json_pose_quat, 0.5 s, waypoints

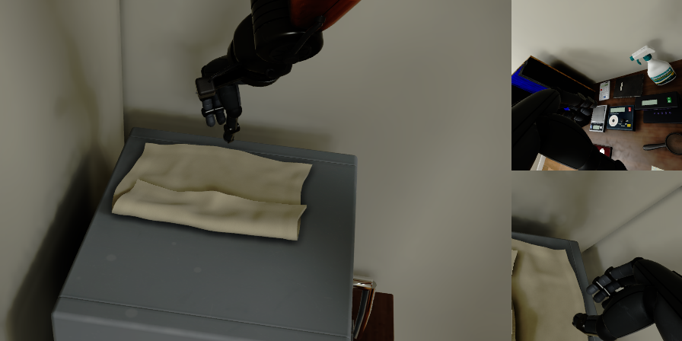R 224 -705 377, 0 2 -100, -17 -99 -2, 25, tips 13 20 104, 18 58 106, 3 58 105, -10 58 102. L 497 -13 496, 0 0 -100, -100 0 0, 81, tips 13 10 103, 18 -89 104, 3 -89 105, -11 -90 102. Camera 723 -61 935, -52 -60 -61, -79 61 7
{"right": {"position": [0.224, -0.705, 0.377], "rotation": [0.008, -0.997, 0.083, 0.002], "gripper": 0.025, "thumb": [0.013, 0.020, 0.104], "index": [0.018, 0.058, 0.106], "middle": [0.003, 0.058, 0.105], "ring": [-0.010, 0.058, 0.102]}, "left": {"position": [0.497, -0.013, 0.496], "rotation": [0.000, 0.707, -0.707, 0.000], "gripper": 0.081, "thumb": [0.013, 0.010, 0.103], "index": [0.018, -0.089, 0.104], "middle": [0.003, -0.089, 0.105], "ring": [-0.011, -0.090, 0.102]}}

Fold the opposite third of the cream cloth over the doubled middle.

{"right": {"position": [0.210, -0.720, 0.377], "rotation": [0.002, -0.931, 0.366, 0.004], "gripper": 0.026, "thumb": [0.012, 0.019, 0.104], "middle": [0.003, 0.059, 0.105], "ring": [-0.011, 0.057, 0.102]}, "left": {"position": [0.497, -0.014, 0.496]}}
